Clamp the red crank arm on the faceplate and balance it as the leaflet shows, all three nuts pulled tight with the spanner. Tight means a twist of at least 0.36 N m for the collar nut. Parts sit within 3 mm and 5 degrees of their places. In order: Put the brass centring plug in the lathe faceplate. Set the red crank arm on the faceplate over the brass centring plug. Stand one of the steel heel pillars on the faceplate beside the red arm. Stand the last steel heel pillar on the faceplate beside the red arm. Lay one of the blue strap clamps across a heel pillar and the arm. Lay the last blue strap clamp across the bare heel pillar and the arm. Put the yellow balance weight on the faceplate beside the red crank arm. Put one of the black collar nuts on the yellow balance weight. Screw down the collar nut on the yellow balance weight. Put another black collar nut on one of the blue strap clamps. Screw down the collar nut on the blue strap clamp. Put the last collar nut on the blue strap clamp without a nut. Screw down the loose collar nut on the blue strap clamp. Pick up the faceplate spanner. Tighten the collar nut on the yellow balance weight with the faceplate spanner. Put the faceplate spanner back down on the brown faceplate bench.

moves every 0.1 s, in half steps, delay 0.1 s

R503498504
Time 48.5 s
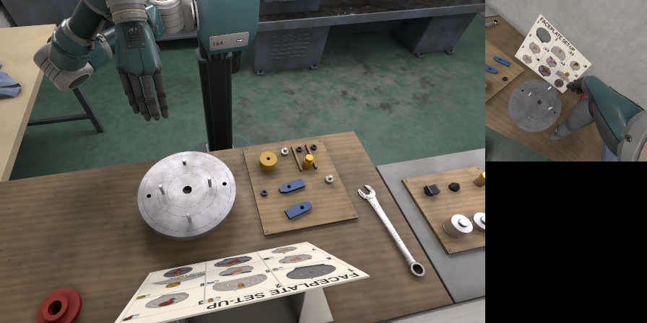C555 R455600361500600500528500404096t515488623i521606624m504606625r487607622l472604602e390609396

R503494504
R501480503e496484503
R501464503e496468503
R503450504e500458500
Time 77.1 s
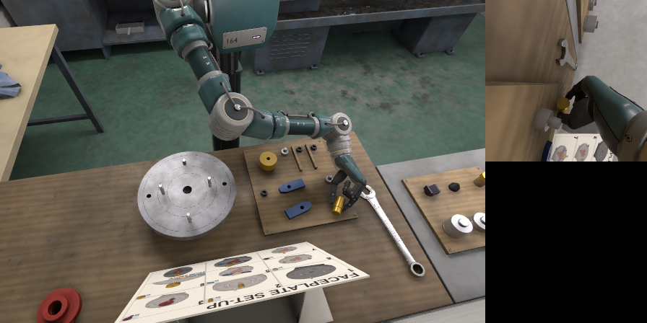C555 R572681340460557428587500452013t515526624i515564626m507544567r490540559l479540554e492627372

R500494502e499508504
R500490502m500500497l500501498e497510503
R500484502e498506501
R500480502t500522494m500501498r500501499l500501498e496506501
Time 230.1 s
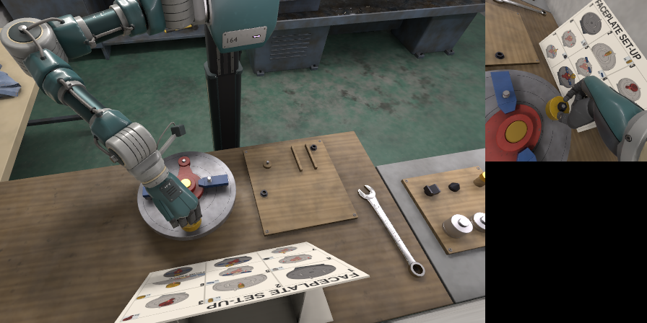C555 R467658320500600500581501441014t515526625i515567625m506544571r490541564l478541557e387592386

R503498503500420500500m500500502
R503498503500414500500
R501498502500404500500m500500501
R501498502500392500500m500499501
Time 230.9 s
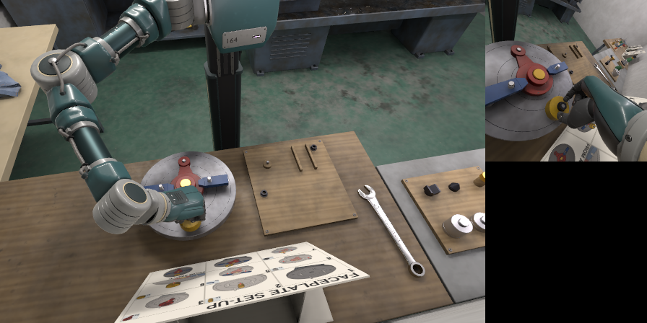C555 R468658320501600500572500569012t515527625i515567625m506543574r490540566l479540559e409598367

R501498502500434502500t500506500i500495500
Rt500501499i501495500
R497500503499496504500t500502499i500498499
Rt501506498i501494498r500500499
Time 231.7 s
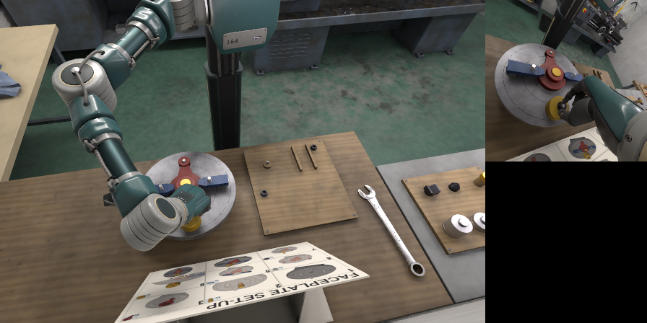C555 R468658320500600500543500590004t514533624i516562626m506543572r490540563l479540557e418598362

R499500504500612500500t502509498m500500497r500500497l500500498
R499500504498614500500t503510497i501490497m500500497r500500497l500500498
R501500504498612500500t503511497i501489497m500500497r500500497l500500498e421486564
R501500504499602498500t504512497i502488496m500500497l500501498
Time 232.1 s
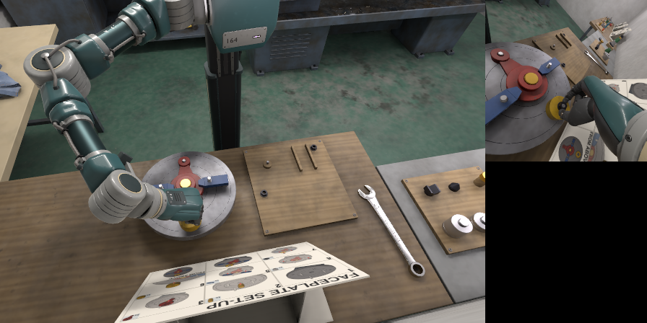C555 R468658319499600500595501531004t514533624i516562626m506544568r490540560l479540555e399597374

R501500504500592498500m500500497r500501498l500501498
R501500504500586500500m500500497l500501498
R503500505498578500500t503511497m500501498
R503500505498572500500i501488496m500501498r499501499l500501499
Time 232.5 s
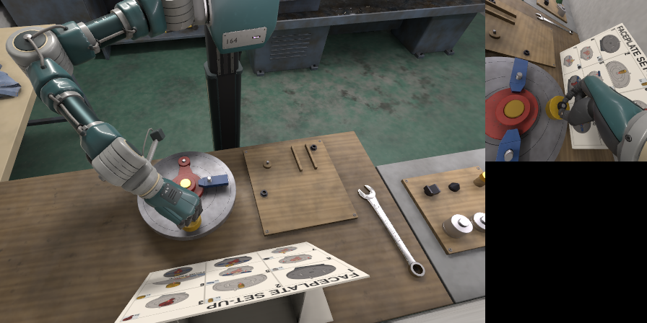C555 R467658319499600501589501455004t515534625i516562625m506544564r491541557l478541552e388594385

R503500505500570500500
R505500505500572500500
R503500505498574500500r500502499
R503500505498578500500
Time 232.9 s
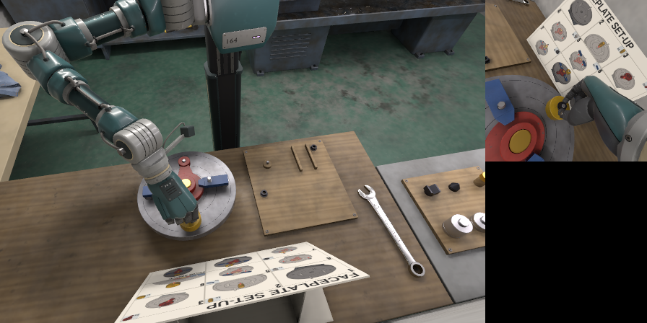C555 R467658320499600501560501420004t515533625i515562625m506545563r490541557l478542551e387593386

R505500503498588500500
R505500503498600500500e546508451
R504500501500606502500
R504500501500610502500e579508432
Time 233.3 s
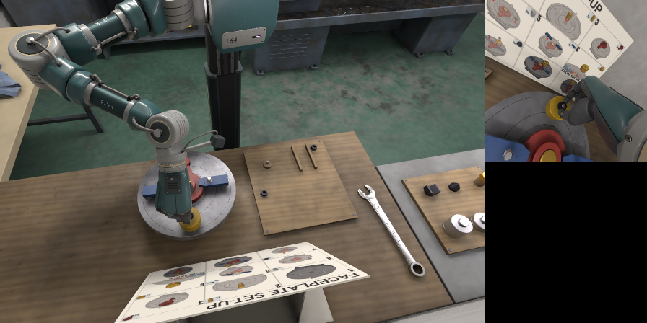C555 R467658320501600500499500400004t515534625i515561625m506545563r490543556l478542551e393595380

R504500501500612502500
R504500501500614502500
R504500501500614502500e581508451
R504500501500598502500t503509498i501492498e575472458
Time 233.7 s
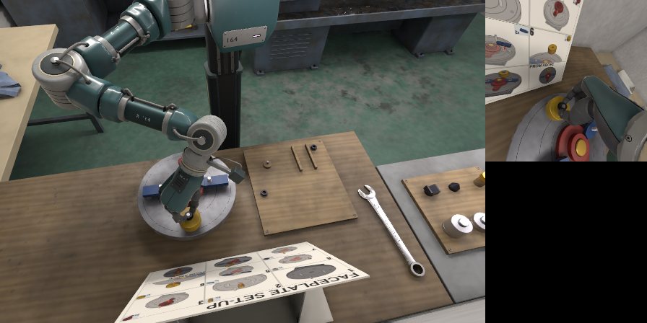C555 R467658320501600500426501433004t514533625i515561625m506545563r490543556l478542551e409598367

R502498500500520502500t501503499i500497499e522446485
R502496500500436502500t500499500i500501500
R499496504500396500500t501498500
R499498504500390500500t500498500i500502500
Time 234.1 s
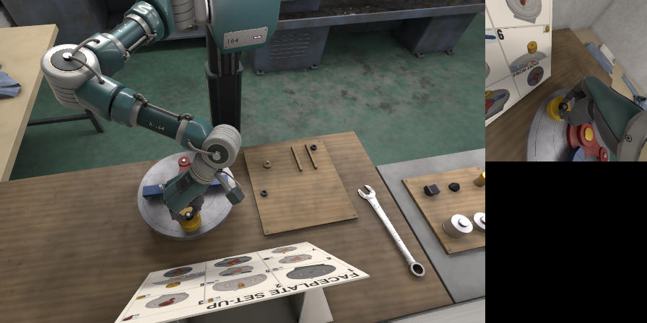C555 R468658319500600500416500446005t514532625i515562625m506545563r490543556l478542551e414591364

R501498504498388500500t500498500i500502500
R503498503498388500500t500495500i500505500m500500502r500499501l500499501e417496567
R501498502500392500500r500499502l500500503
R501496502500398498500i499502500m500499507r500498506l500499504
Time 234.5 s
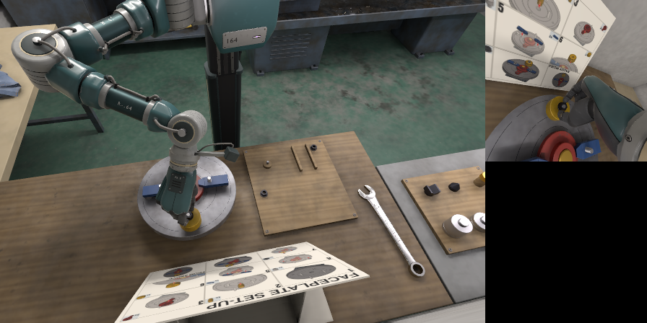C555 R467658320499600501483500401011t514529625i515565625m506545563r490543556l478542551e397590376

R501498502499408498500t500500499m500498508r500499504l501497504
R502498500499422498500m500498505l501498505
R502498500500428498500m500499503r500498503
R501498502500432498500m500500502r500498503
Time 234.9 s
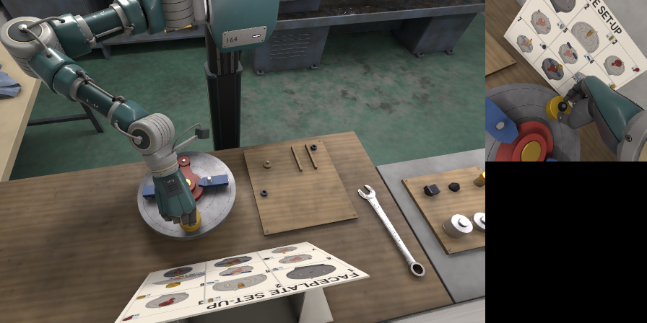C555 R467658320499600500549501413013t515526624i515568625m507542571r490541561l479539556e388590385

R501498502499434498500m500501503r500499503l500500502
R502498500499434498500m500501502
R502498500500432500500r500501501
R501498502500424500500m500501501r500501501e521526478
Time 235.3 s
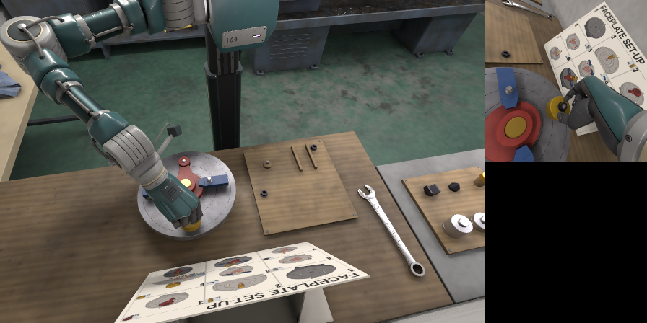C555 R467658320500600500585500448013t515526624i515568625m507543573r490539565l478539559e388590385

R503498503500416500500r500501501
R501498504500406500500
R503496503500396500500
R503498503500390500500
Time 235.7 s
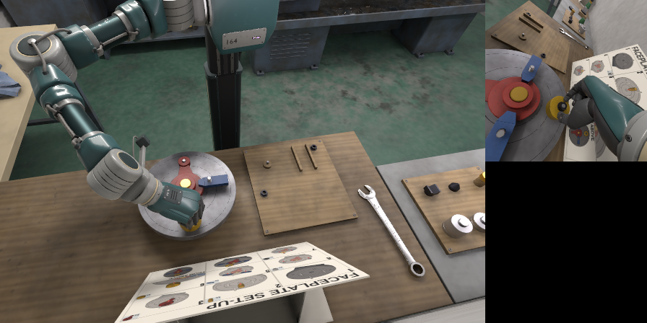C555 R467658320499600500600501507014t515526624i515567625m507543574r490540566l478539560e395595378

R503500503500388500500t500499500
R501502504502388500500t500504500i500495500
R501502504501388502500e596500448
R501500504500416502500i500495500
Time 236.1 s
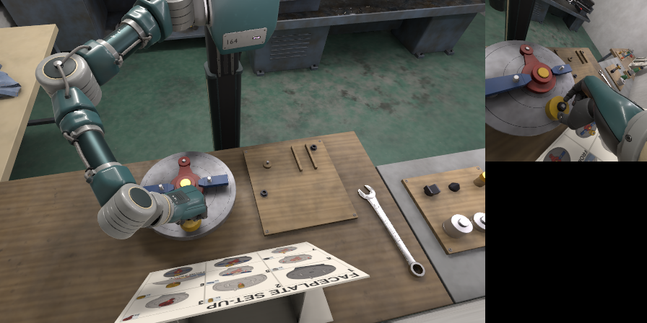C555 R468658320501600500563499578013t515527624i515566625m507543574r490540566l478539560e412599365

R500498502499462504500t500503500i500495500
Rt500503500i500495500
Ri500499500
Rt501500500i501496499
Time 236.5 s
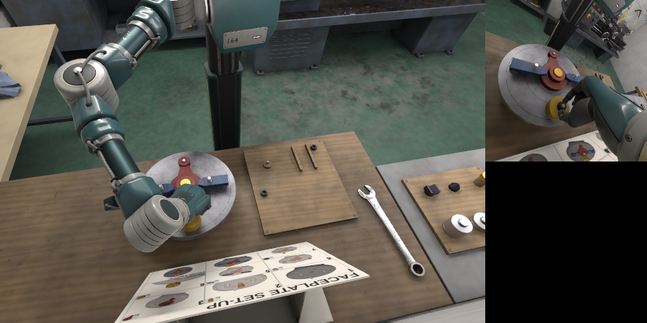C555 R468658320501600500530500595006t515531624i515562626m507544574r490540566l478539560e420598361

R501500502500528502500t501504499i501491497m500500499r500500499l501500499
R501500502500574500500t501508498i502487496m500500497r500500497l501500497
R497498503498602500500t501510497i502486496e418500543
R497498503498612500500m500500497r500500497l501500497
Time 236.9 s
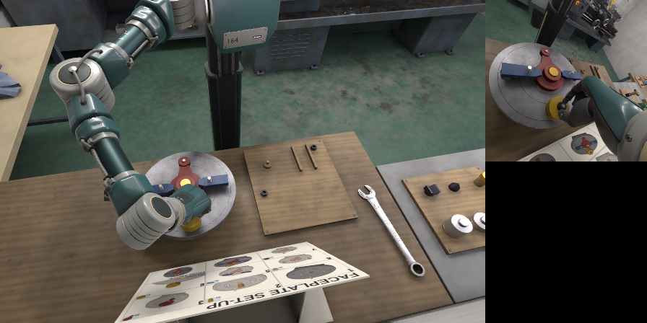C555 R468659320500600500561500579005t513532624i515560626m507544572r490540564l479539558e411598366

R497500503500614500500t504510497m500500497r500500497l501500497
R497500503500614500500m500500497e419490563
R499500504500606500500m500500497r500500497l500500498
R499500506499596498500
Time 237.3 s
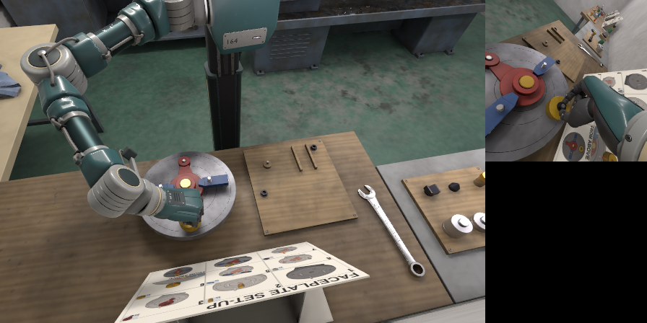C555 R468658319499600500598501519004t513533624i515560626m507544569r490540561l479539555e397597376

R499500506498588500500t505509498m500500497r500501497l500500498
R501500506500580500500
R503500507500574500500m500500497l500501498e481484520
R502500509500572500500m500500497r499501499
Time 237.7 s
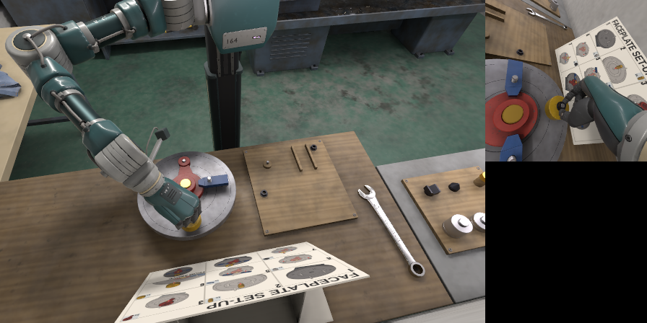C555 R467658319499600500589501454004t514533624i515560626m507544566r491541558l479539553e388594385

R504500509500572500500
R504500507500574500500
R504500507498574500500m500501499r500501499l500501499
R506500508498584500500
